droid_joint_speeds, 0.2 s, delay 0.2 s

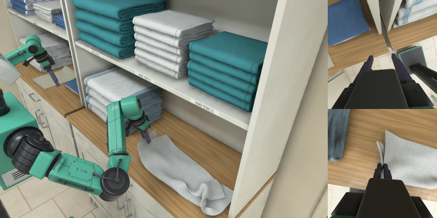R joints 47 46 -41 119 56 -103 45, 509 -194 83, 32 3 -95, 10 -99 0, 7. L joints 101 96 -76 117 99 -98 7, 398 413 184, 24 -7 -97, -26 -97 1, 55. Torso joints 680. Camera -37 -865 810, 58 60 -55, 72 -69 0

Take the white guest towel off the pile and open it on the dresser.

[-0.05, -0.25, -0.26, -0.02, -0.30, 0.02, 0.31, 0.91, 0.00, 0.00, 0.00, 0.00, 0.00, 0.00, 0.00, 0.31, 0.000]
